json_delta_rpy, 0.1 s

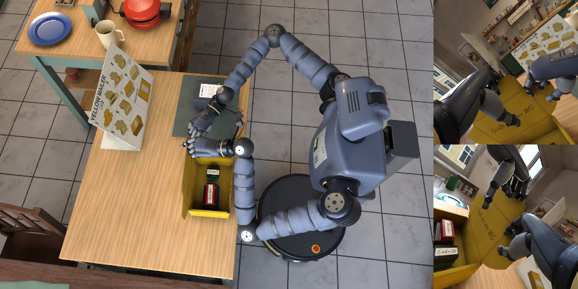R 585 -32 1059, 31 48 -82, 45 69 57, 16, tips 15 25 124, 15 69 125, 6 43 74, -10 40 66, -21 39 60. L 578 33 1125, 47 -3 -88, -88 5 -47, 67, tips 15 12 123, 15 -97 126, 6 -44 75, -10 -40 66, -21 -39 60. Base. Camera 398 551 2304, 8 -42 -90, -99 -12 -3

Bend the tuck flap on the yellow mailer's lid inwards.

{"right": {"grip": 0.18, "index": {"index_x": -0.6, "index_y": 1.6, "index_z": -0.2}}, "left": {"position": {"x": -10.0, "y": -0.9, "z": 0.9}, "grip": 0.68}}
